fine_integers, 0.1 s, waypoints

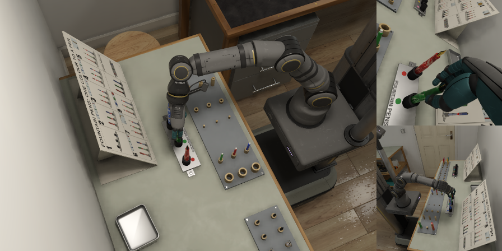R 561 -24 967, -1 0 -100, 50 86 0, 20, tips 14 23 104, 18 55 105, 3 56 105. Base. Camera 776 476 2148, -19 -39 -90, -92 38 3
56094,-2355,96723,-8163,-30280,-3,1963,1371,2334,10436,1787,5539,10500,302,5576,10511,0,0,0

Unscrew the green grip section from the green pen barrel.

55969,-2403,96747,-17910,-25818,26,2222,1271,2234,10436,1787,5739,10500,302,5686,10515,7,53,5
